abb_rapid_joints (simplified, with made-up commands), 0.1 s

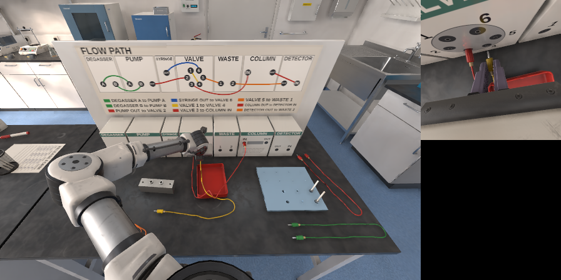R joints -56 96 108 105 -63 -54 -62, 834 47 58, 50 0 -87, 1 -100 0, 11. Torso joints 684. Base. Head 0 41. Camera 254 0 664, 75 0 -66, 0 -100 0
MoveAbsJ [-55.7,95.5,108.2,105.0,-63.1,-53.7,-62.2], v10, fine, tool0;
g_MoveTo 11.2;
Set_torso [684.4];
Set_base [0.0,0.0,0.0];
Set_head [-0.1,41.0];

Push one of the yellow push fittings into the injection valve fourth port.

MoveAbsJ [-54.7,95.2,108.1,103.0,-63.8,-53.4,-61.1], v80, fine, tool0;
g_MoveTo 0.0;
Set_torso [685.8];
Set_head [0.1,41.0];
